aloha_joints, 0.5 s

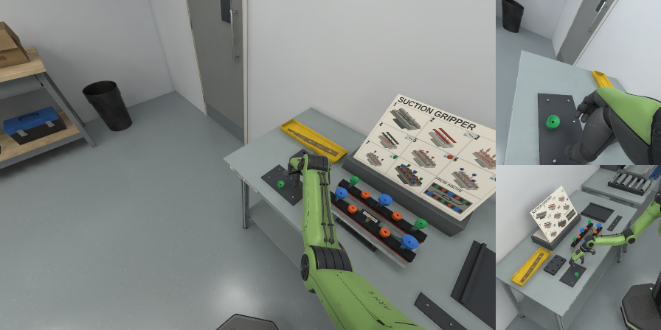R joints 33 -6 68 -64 -9, 660 -84 947, -1 -1 -100, 98 19 -1, 50, tips 15 14 124, 24 79 125, 6 79 125, -10 40 66. Torso joints 844. Base. Camera 127 13 1598, 66 11 -74, 17 -99 0
[0.573, -0.110, 1.178, -1.121, -0.164, 0.52, 0.015, 0.014, 0.124, 0.024, 0.079, 0.125, 0.006, 0.079, 0.125, -0.010, 0.040, 0.066, 0.844, 0.000, 0.000, 0.000]

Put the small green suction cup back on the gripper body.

[0.689, -0.157, 0.743, -0.803, -0.212, 0.52, 0.015, 0.014, 0.124, 0.024, 0.080, 0.125, 0.005, 0.079, 0.125, -0.010, 0.040, 0.066, 0.844, 0.000, 0.000, 0.000]
